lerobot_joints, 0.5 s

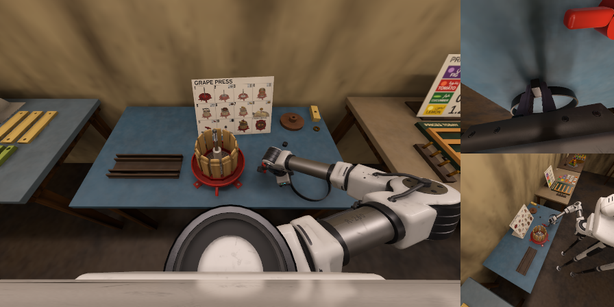R joints 79 93 -125 120 -126 81 -38, 577 -266 775, 0 -48 -88, 100 0 0, 16. Torso joints 684. Base. Head 0 54. Camera 242 1 1466, 58 0 -81, 0 -100 0
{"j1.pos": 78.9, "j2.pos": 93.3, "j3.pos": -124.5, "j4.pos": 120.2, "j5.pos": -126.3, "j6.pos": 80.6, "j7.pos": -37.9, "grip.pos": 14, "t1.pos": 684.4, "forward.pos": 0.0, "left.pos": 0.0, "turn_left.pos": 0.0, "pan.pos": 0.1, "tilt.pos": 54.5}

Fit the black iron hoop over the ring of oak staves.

{"j1.pos": 76.1, "j2.pos": 95.6, "j3.pos": -124.8, "j4.pos": 122.8, "j5.pos": -127.8, "j6.pos": 86.9, "j7.pos": -33.5, "grip.pos": 0, "t1.pos": 684.3, "forward.pos": 0.2, "left.pos": 0.1, "turn_left.pos": 0.0, "pan.pos": 0.1, "tilt.pos": 54.4}
